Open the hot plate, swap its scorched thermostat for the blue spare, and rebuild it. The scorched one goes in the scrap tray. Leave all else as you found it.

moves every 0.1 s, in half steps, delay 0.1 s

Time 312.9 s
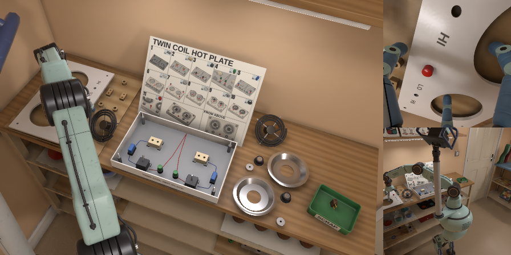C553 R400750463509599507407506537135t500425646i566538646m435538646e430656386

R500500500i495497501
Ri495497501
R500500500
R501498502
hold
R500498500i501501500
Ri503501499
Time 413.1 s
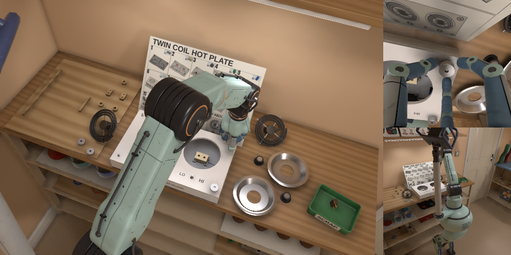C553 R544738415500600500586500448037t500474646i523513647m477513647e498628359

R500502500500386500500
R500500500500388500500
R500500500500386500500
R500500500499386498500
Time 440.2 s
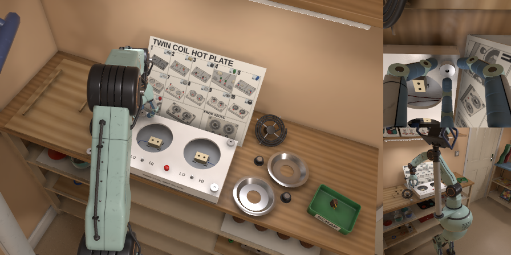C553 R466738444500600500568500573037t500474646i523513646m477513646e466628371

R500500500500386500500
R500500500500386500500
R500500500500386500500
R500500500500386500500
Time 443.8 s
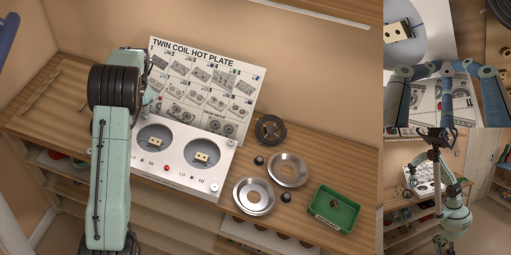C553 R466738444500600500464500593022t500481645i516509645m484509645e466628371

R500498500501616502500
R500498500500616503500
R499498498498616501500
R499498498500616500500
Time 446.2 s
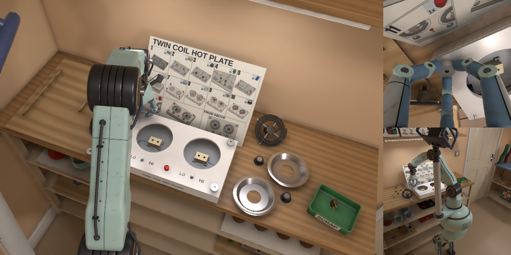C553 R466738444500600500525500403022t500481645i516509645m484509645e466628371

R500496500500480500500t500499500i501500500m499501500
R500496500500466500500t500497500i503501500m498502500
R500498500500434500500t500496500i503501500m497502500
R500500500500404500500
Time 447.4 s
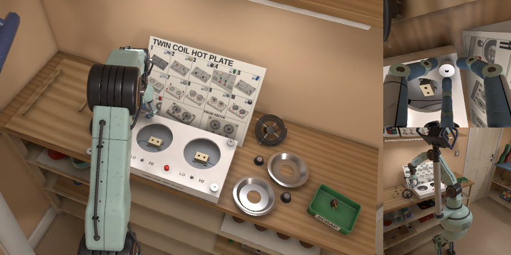C553 R466738444500600500583500556036t500474647i523513647m477513647e466628371

R500500500500384500500
R500500500500386500500
R500500500502386499500
R500500500502386499500
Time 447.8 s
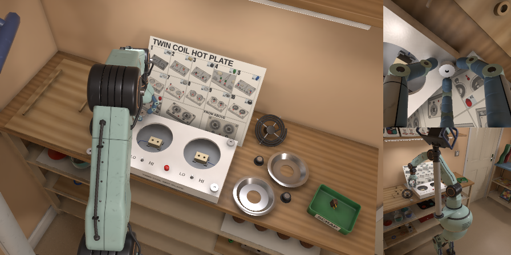C553 R466738444499600500510500600037t500474647i523513647m477513647e466628371

R500500500499386498500
R500500500499386498500
R500500500500386500500
R500500500500386500500
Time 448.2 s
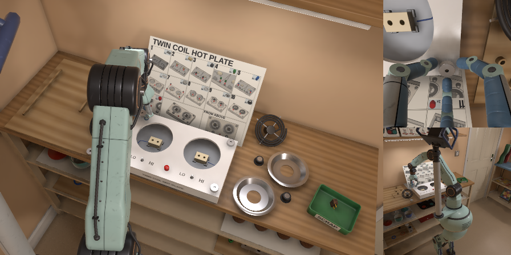C553 R466738444500600500430500572037t500474647i523513647m477513647e466628371

R500500500502386499500
R500500500502386499500
R500500500500386500500
R500500500500386500500
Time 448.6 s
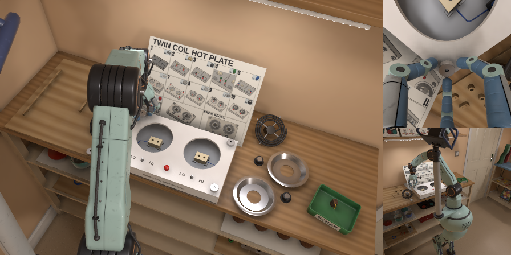C553 R466738444500600500400500493037t500474647i523513647m477513647e466628371

R500500500502386499500
R500500500502386499500
R500500500502386499500
R500500500500394500500
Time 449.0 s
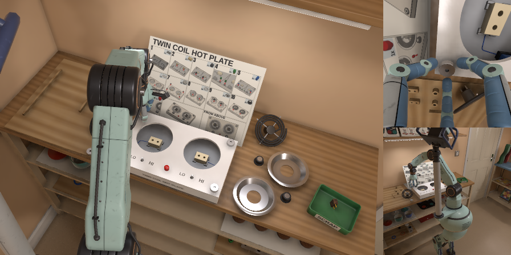C553 R466738444500600500441500420037t500474647i523513647m477513647e466628371

R500500500500434500500
R500500500500476500500
hold
hold
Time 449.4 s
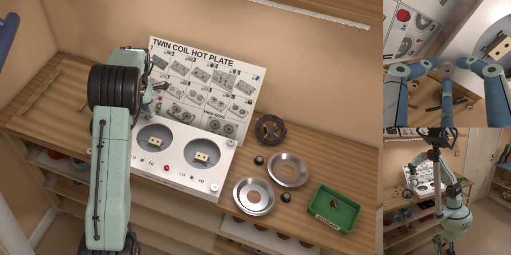C553 R466738444499600500478500403037t500474647i523513647m477513647e466628371

hold
hold
hold
R500502500
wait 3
R502500499500504497500t500512500i490494500m510494500
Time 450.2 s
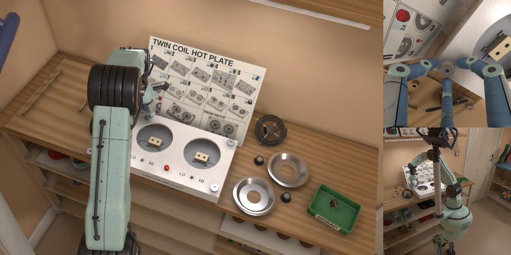C553 R466738444499600500477500403037t500474647i523513647m477513647e466628371

R502498499500506497500
R500498500500510500500t500511500i490494500m510494500
R500500500500524500500t500503497i496498497m504497497
R500502500500560500500t500509494i489494492m511493492
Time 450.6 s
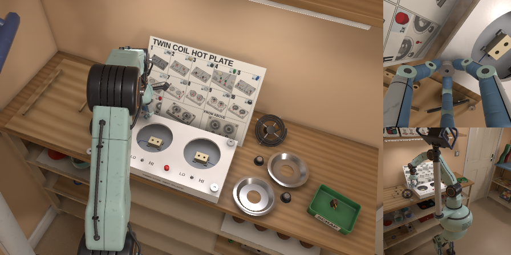C553 R466738444500600500473500404024t500481648i517509648m483510648e466628371

R500502500500596500500t500514491i482491488m518489488
R500500500501612502500t500513493i485492491m515490491
R500498500501614502500t500514493i484491490m516489490
R500498500500616500500i483491490m517488489
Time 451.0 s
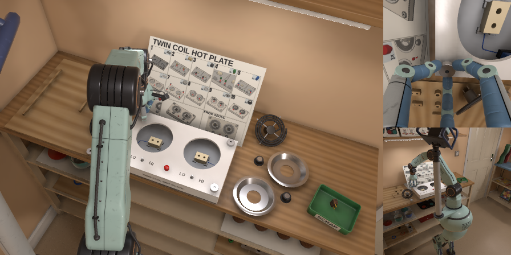C553 R466738444500600500421500438022t500481646i516509646m484510646e466628371

R500498500500616500500
R500498500501616502500
R500498500501616502500
R500498500500616500500
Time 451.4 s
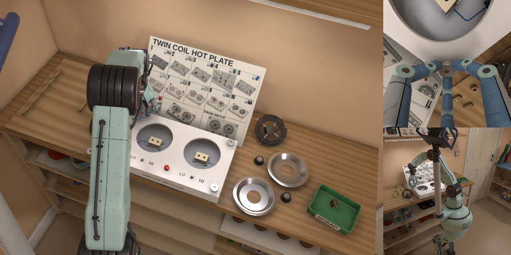C553 R466738444500600500402500521022t500481646i516509646m484510646e466628371

R501498502500616500500
R501498502501614502500
R502498499501616502500
R502498499501616502500
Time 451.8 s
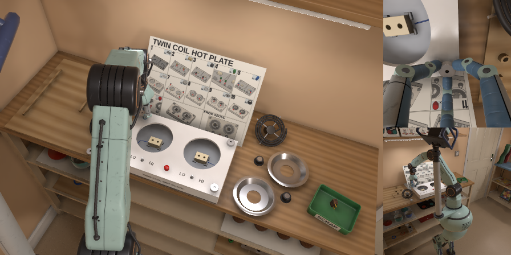C553 R466738444501600500453500588022t500481646i516509646m484510646e466628371

R500498500501616502500m516488490
R500498500500616500500
R502498499500614500500
R502498499501616502500
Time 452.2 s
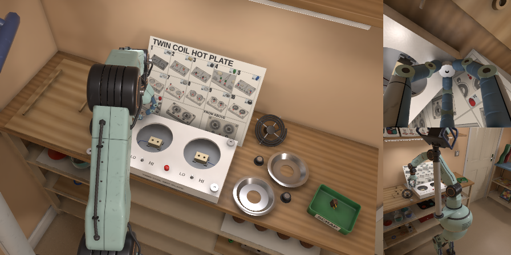C553 R466738444501600500538500592022t500481646i516509646m484510646e466628371

R502498499501616502500
R502498499500616500500
R500498500500616500500
R500498500501614502500
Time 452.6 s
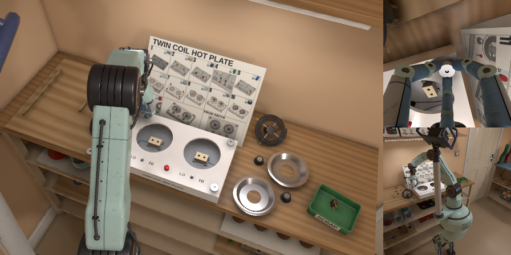C553 R466738444500600500596500529022t500481646i516509646m484510646e466628371

R502498499501616502500
R502498499500616500500m515487490
R500498500500616500500
R500498500500616500500
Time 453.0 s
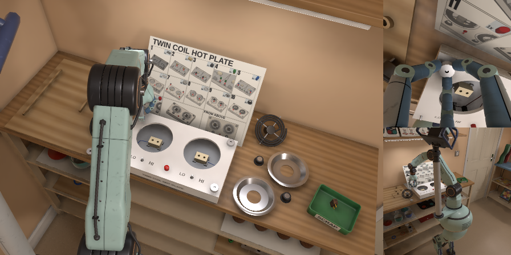C553 R466738444500600500584500446022t500481646i516509645m484509646e466628371

R500498500500608500500
R500498500500566500500
R500498500500524500500
Rt500512494i487492493m514490492
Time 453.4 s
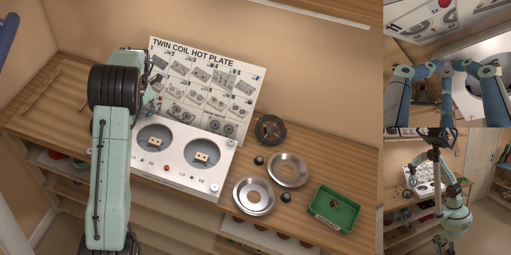C553 R466738444500600500527500404022t500481646i516509645m483509646e466628371

Rt500510496i490494495m511492494
hold
hold
R500496500t500510495
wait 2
R500496500500496500500t500507497i492495496m509494495
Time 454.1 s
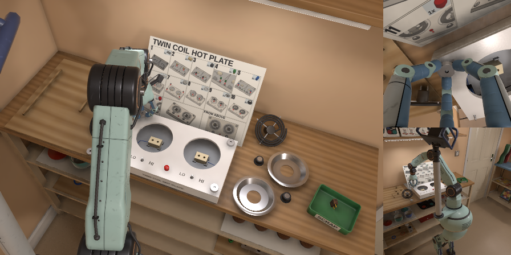C553 R466738444500600500525500403022t500481646i516509646m483509646e466628371

R500496500500490500500t500503499i497498499m503498499
R500496500500480500500t500499500i501500500m499501500
R500496500500466500500t500497500i503501500m498502500
R499498498500434500500t500495500i505502500m496502500
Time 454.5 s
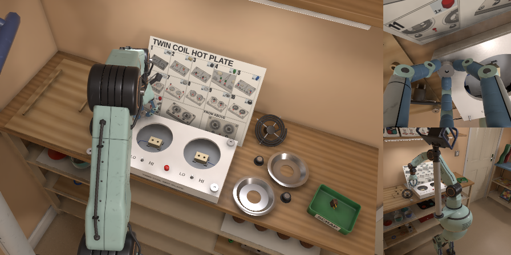C553 R466738444500600500536500407025t500480646i517510646m481510647e466628371

R499500498500404500500
R500502500500390500500t500497500m498501500
R500502500500388500500t500498500i502501500m499501500
R500500500499386498500i502501500m499502500
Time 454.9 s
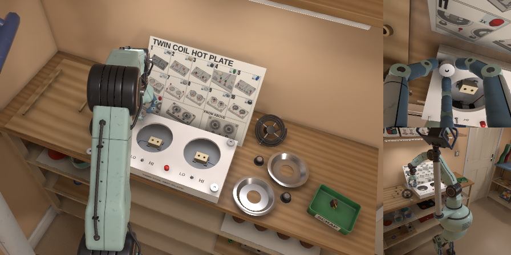C553 R466738444500600500588500453034t500475646i521512646m478511646e466628371

R500500500499386498500
R500500500500386500500
R500500500500386500500
R500500500500386500500
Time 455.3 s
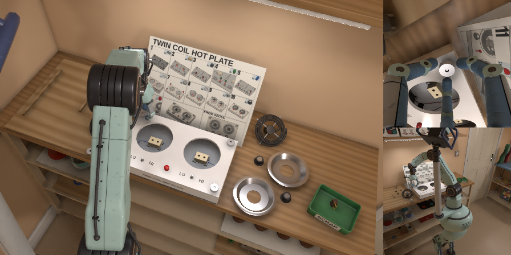C553 R466738444500600500593500538037t500474646i523513646m477513646e466628371

R500500500500388500500
R500500500500388500500
R500500500499386498500
R500500500499386498500
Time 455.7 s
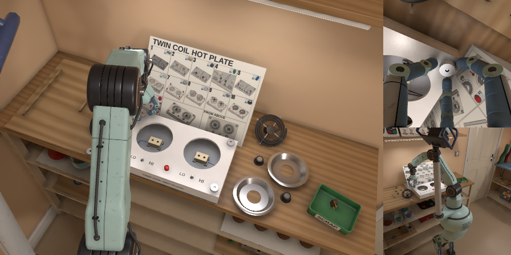C553 R466738444500600500532500595037t500474646i523513646m477513646e466628371

R500500500500388500500
R500500500500388500500
R500500500499386498500
R500500500499386498500
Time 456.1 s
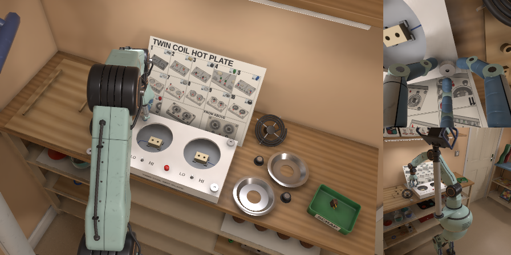C553 R466738444500600500449500586037t500474646i523513646m477513646e466628371

R500500500500386500500
R500500500500386500500
R500500500500386500500
R500500500499388498500
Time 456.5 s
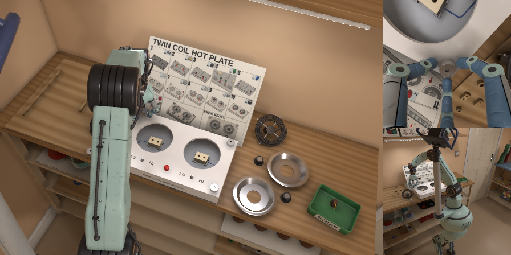C553 R466738444500600500402500517037t500474646i523513646m477513646e466628371

R500500500500396497500
R500500500500436500500
R500500500500476500500
hold
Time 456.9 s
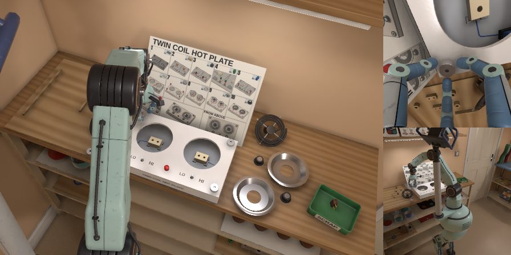C553 R466738444500600500409500458037t500474646i523513646m477513646e466628371

hold
hold
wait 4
R500502500500504500500t500511500i490495500m510494500
R498502501500506503500
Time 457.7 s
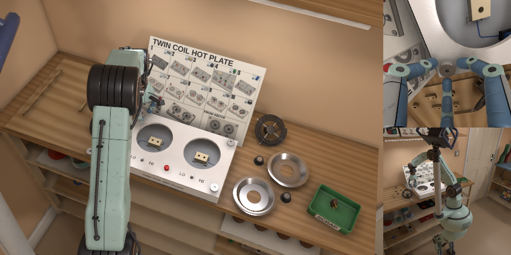C553 R466738444501600500409501458036t500474646i523513646m477513647e466628371

R498502501500512503500t500511500i490495500m510494500
R500500500500524500500t500503498i496498498m504498498
R500502500500558500500t500509494i488493492m511493492
R499502498500594500500t500514491i481489487m518488487
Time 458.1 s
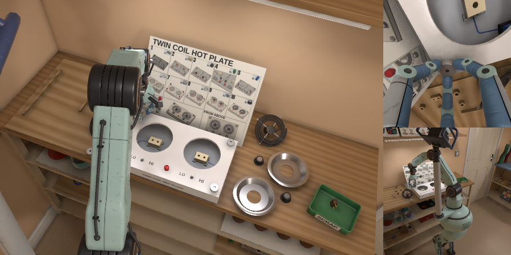C553 R466738444500600500404500473024t500481647i518510647m483510648e466628371

R500500500500612500500t500513493i483491490m515490490
R500498500500616500500t500514493i482491490m517489490
R500498500498614501500m516489490
R500498500500616503500
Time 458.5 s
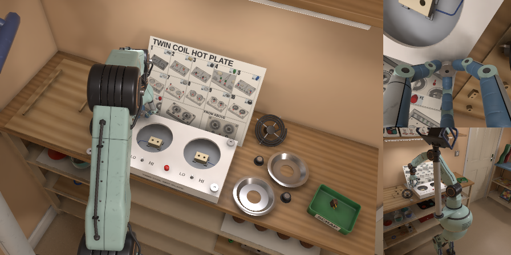C553 R466738444500600500415500553022t500481646i517509646m484510646e466628371

R500498500501616502500
R500498500500616500500
R500498500500616500500
R500498500500616500500
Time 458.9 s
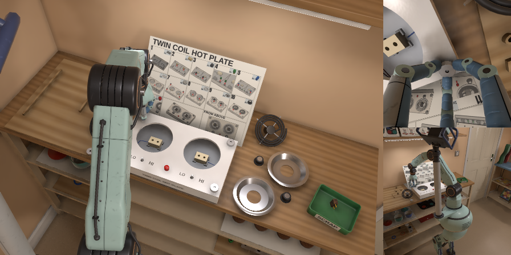C553 R466738444500600500487500599022t500481646i517509646m484509646e466629371

R500498500501614502500
R500498500501614502500
R500498500498614501500
R500498500498616501500
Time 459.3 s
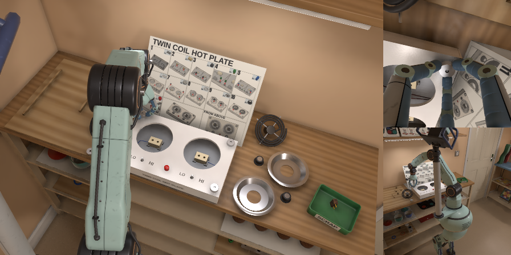C553 R466738444500600500567500575022t500481646i517509646m484509646e466628371

R500498500500616500500
R500498500500614500500
R498498501500616500500t500512494i484494491m512489492
R500498500500616500500t500509496i487497494m508489494
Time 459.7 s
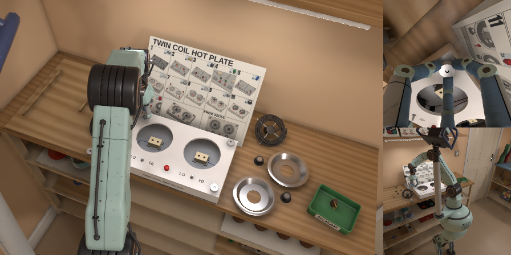C553 R466739444500600499600500497022t500481646i518507646m485511646e466629371

R500498500500616500500t500510495i485498493m508487493
R500498500500616500500t500512494i482498492m509484492
R499500498500616500500t500513493i480500491m510479490
R499500498500608500500t500514493m511479489
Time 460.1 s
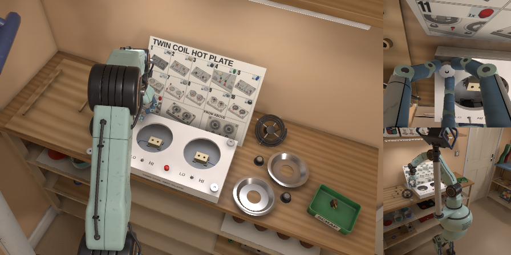C553 R466738445500600500562500422022t500481645i517505645m485513646e466629371

R499500498500568500500i480500491m512478489
R497500500500526500500i480502492m511477490
Ri479504492m510475489
hold
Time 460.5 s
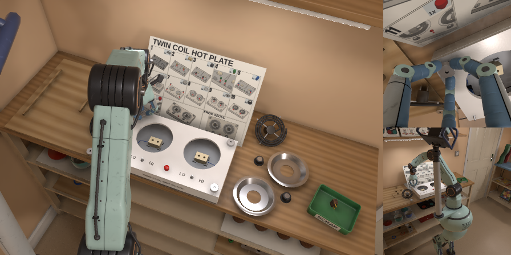C553 R466738445500600500525500403022t500482645i517503644m486515646e466629371

Rt500510496i485500494m510482492
Rt500504498i495501498m503494498
R499502498t500498500i500501500m501503500
Rt500496500i502502500m499504500
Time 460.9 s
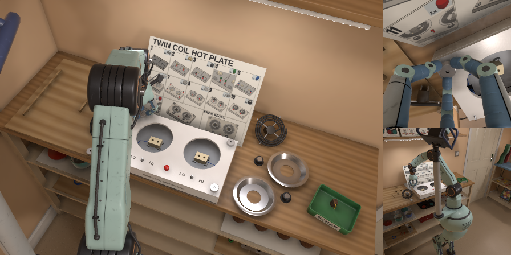C553 R466738445500600500525500403023t500482645i519503645m483511646e466629371

R500496497t500494500i503503500m498505500
R498482497500496500500t500491501i506508501m493506500
R494466495500488500500i506510501m493502500
R482462486500464500500i504508501
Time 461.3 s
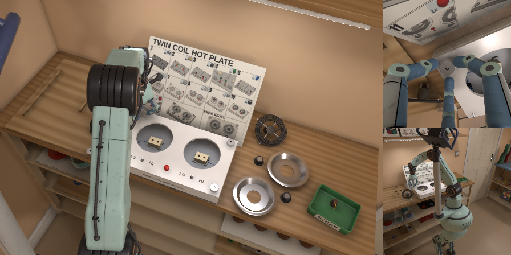C553 R465736444500600500528500404036t500474646i523508645m479517646e466628370

R470464475500438500500i501504501
R461476467500418500500m498499500
R455488461500406500500i500501500
R450500458500400500500i500501500
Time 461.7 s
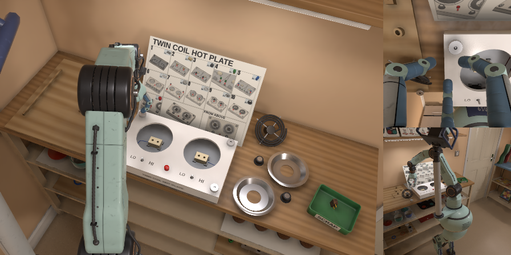C553 R458729438500600500571500429043t500471646i526514647m475516646e464622364

R448506456500400500500t500499500
R446510455500400500500
R444514454499402498500
R444516454499400498500
